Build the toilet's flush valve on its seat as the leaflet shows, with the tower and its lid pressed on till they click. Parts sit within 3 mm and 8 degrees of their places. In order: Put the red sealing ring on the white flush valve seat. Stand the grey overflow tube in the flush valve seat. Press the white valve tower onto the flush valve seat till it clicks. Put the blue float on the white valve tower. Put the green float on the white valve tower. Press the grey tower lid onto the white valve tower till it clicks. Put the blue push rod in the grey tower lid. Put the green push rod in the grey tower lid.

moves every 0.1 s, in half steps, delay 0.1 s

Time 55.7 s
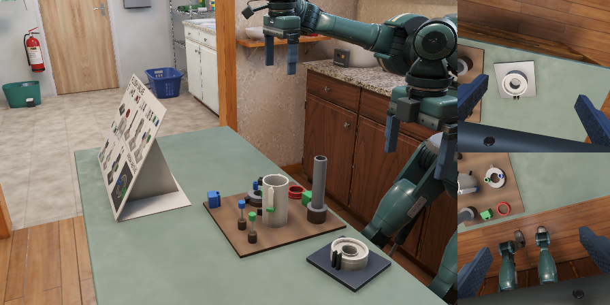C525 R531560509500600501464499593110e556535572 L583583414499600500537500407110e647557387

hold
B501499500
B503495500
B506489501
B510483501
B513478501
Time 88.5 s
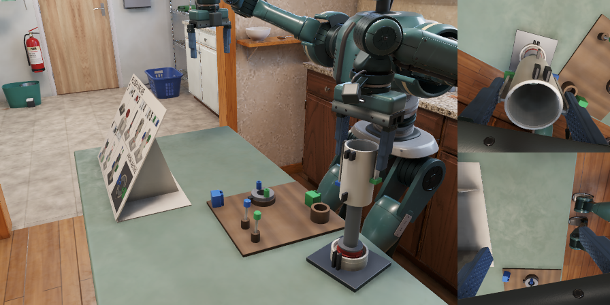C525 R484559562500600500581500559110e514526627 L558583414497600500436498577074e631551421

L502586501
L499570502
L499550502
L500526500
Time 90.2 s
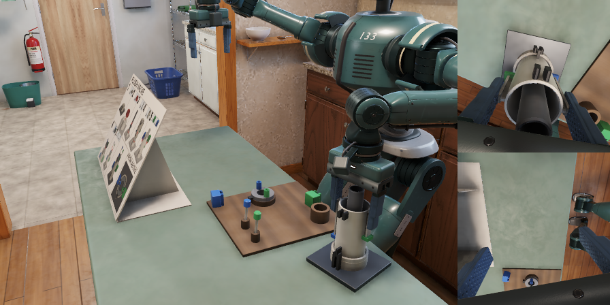C525 R485559562500600499580500559110e514526627 L558612414498600499438499579074e634557421

hold
hold
L500506500
L500498500
L500496500
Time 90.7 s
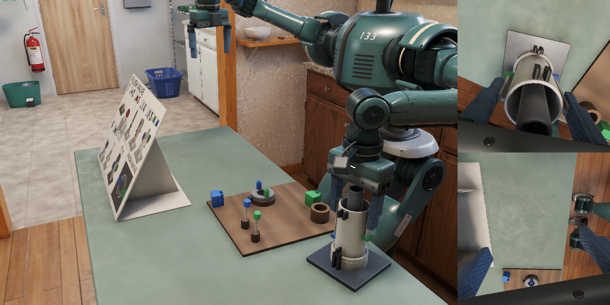C525 R484559562500600500581500559110e514526627 L558612414498600499438499579074e634557421

hold
hold
L500496500500500500516
hold
hold
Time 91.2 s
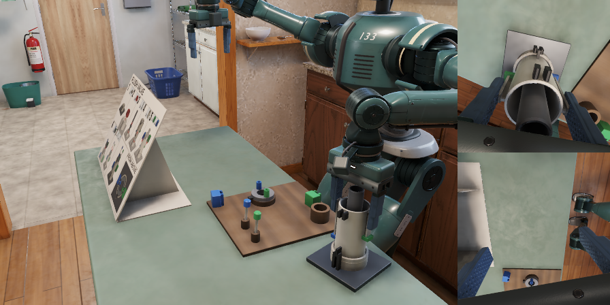C525 R484559562500600500581500559110e514526627 L558612414498600499438499579074e634557421

hold
hold
hold
L500490500
L500470500
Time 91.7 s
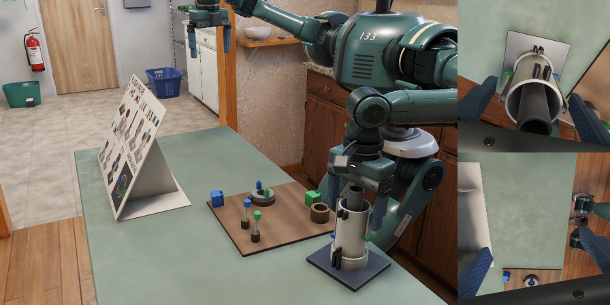C525 R484559562500600500580500559110e514526627 L558611414498600499438499579090e634557421

L497448501
L497430501
L491426506500502500460
L481432516500504500460
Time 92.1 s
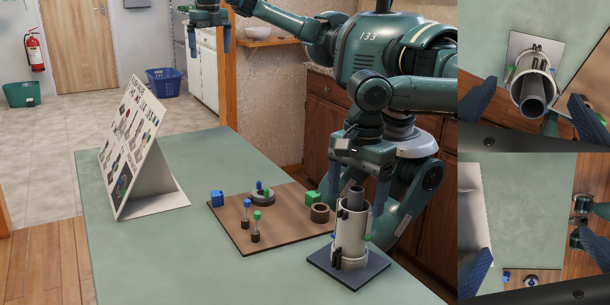C525 R484559562500600500580500559110e514526627 L558601414498600499438499579090e633555421

L469450527501520498460
L460472533501544498500e454484500
L454492539500566500500
L448506544500578500500
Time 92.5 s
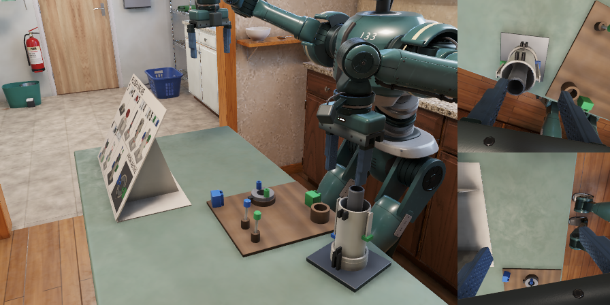C525 R484559562500600500581500559110e514526627 L552590419498600500451499587060e626552420

L444518546500582500500
L441524547502584501500
L448526544502584501500
L452524542500584500500
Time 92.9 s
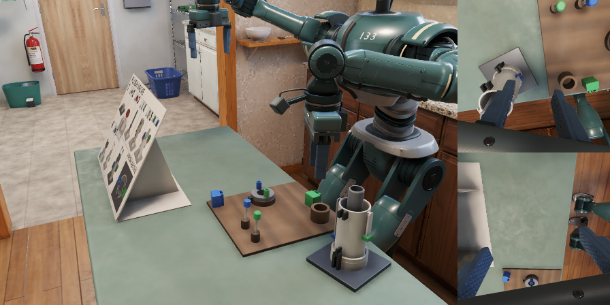C525 R484559562500600500581500559110e514526627 L541593428499600501507499600047e614553421

L453524540500584500500
L453524540500584500500e449502514
L454524539500584500500e451502515
L455522537502584501500e453506516
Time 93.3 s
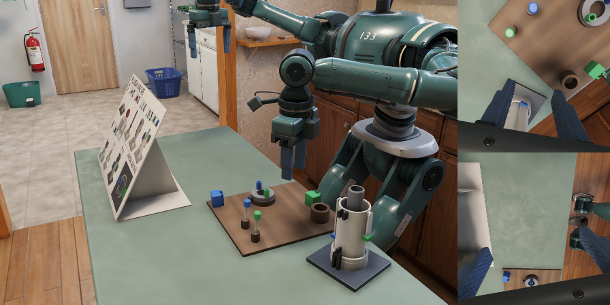C525 R484559562500600500580500559110e514526627 L531598437500600501563499578047e603554424

L455524537502584501500e452510520
L455524537500586500500e452506520
L455522537499584502500
L455522537501584503500
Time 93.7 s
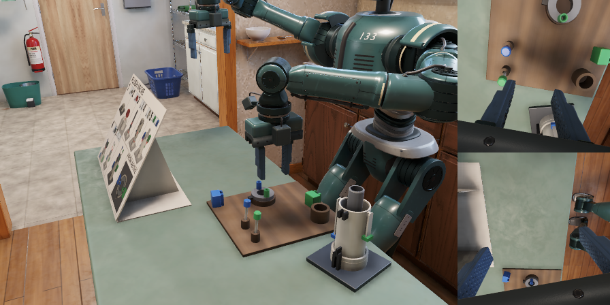C525 R484559562500600500581500559110e514526627 L521603444501600501596499528047e593555427

L455524537502584501500
L454524539500586500500
L449526543499584502500
L443528548501584503500
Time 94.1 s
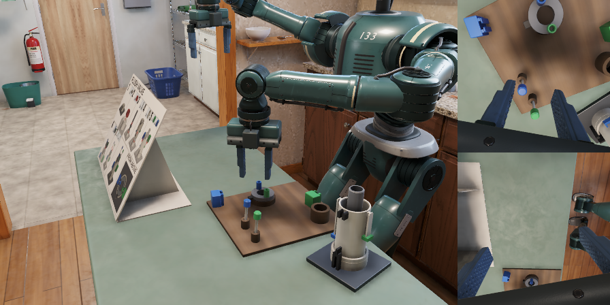C525 R484559562500600500580500559110e514526627 L512608452501600500595499468047e583557433

L437534553502584501500
L428540559502584501500
L430542559501580503500
L443538548501570503500
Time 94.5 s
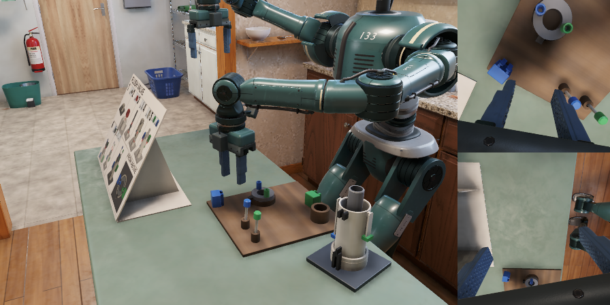C525 R484559562500600500580500559110e514526627 L498615463501600500559500419047e570560444

L461532532499554502500
L478526519499536502500
L490516508499520502500
L496508502
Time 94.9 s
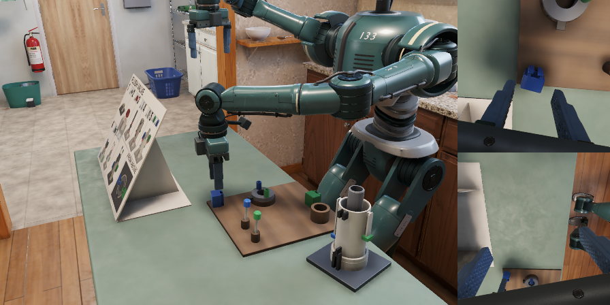C525 R484559562500600500580500559110e514526627 L489622471500600500522499403047e562563455

L500502500500502500500
hold
hold
L498516499502502501500
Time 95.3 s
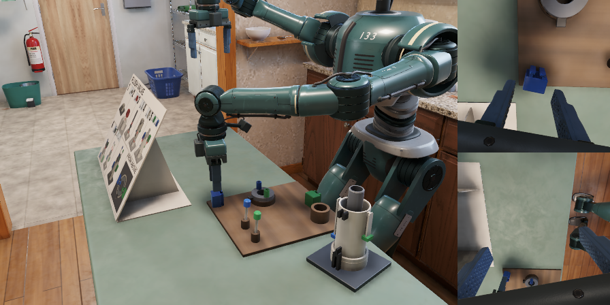C525 R484559562500600500580500559110e514526627 L489623471500600499519499402047e562564455

L497534498
L498544496
L497538498
L500522500
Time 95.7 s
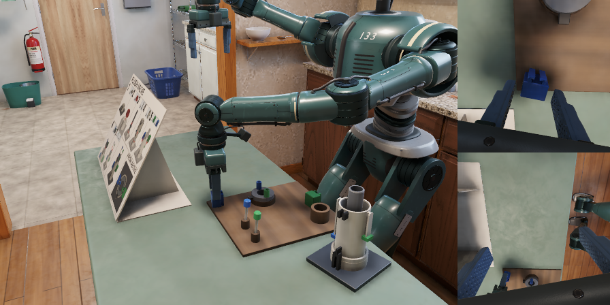C525 R484559562500600500580500559110e514526627 L488629470500600500518500402047e561566456

L500508500
L501500498500500500500
L500500500500500500460
L500500500500500500460
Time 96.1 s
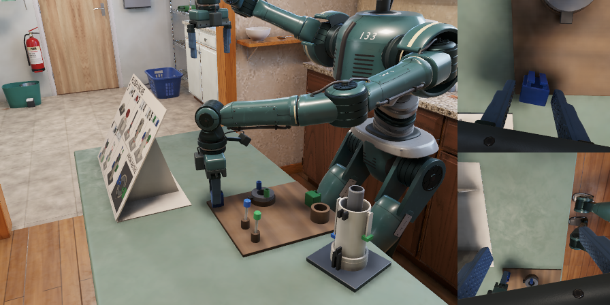C525 R484559562500600500580500559110e514526627 L488631470500600500517500402047e561568456

L500500500500500500460
L500500500500500500466
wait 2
L500496500
L500482500
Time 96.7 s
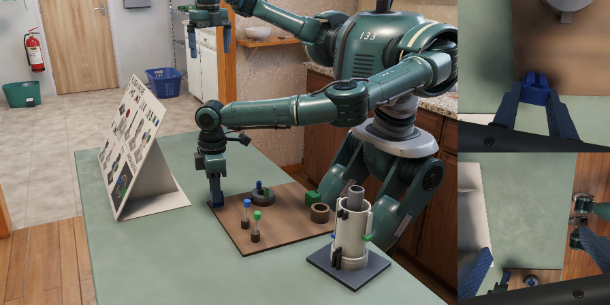C525 R484559562500600500581500559110e514526627 L488631470500600500518500402031e561568456

L498464499
L498458499
L500462500
L500476500
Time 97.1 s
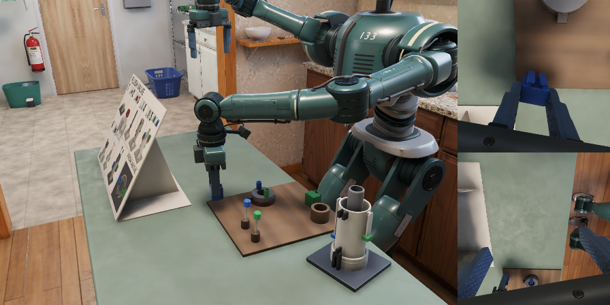C525 R484559562500600500580500559110e514526627 L488625470500600500518500402031e561565456

hold
hold
hold
L509496494500490500500
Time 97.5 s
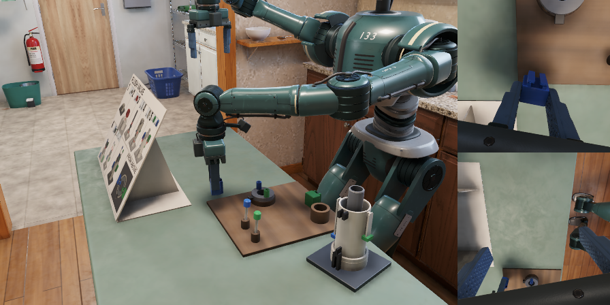C525 R484559562500600500580500559110e514526627 L488622470500600500518500402031e561563455

L519492486500476500500
L528486478500458500500
L535484473498442499500
L539480471499428497500
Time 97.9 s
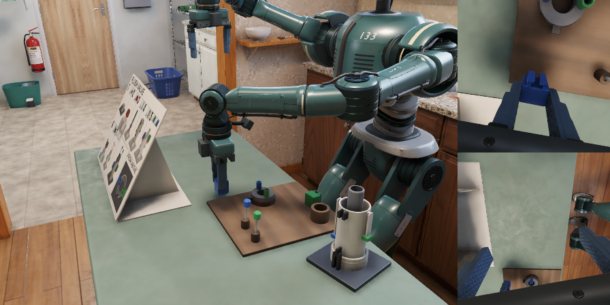C525 R484559562500600500580500559110e514526627 L492620467500600500538500408031e565563451

L540480470501420498500
L538480470500416500500
L536482472498416499500
L535484473499414497500
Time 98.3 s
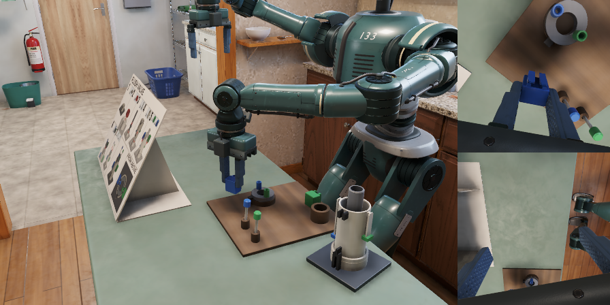C525 R484559562500600500580500559110e514526627 L501616461500600500583500444031e572561442

L534486475501416498500
L531486475500416500500
L530486477498414499500
L530486477499414497500
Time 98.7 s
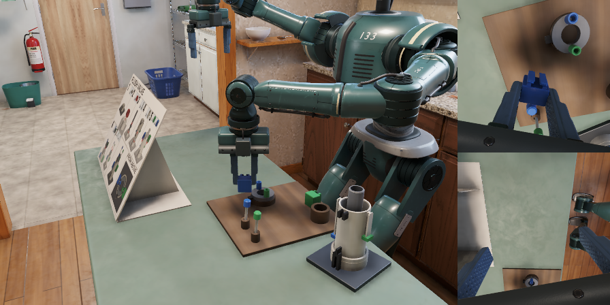C525 R484559562500600500580500559110e514526627 L508613456500600500600500501031e579560436

L530486477501414498500
L530486477500414500500
L529486479498416499500e530490482
L526486479498416499500e529488483
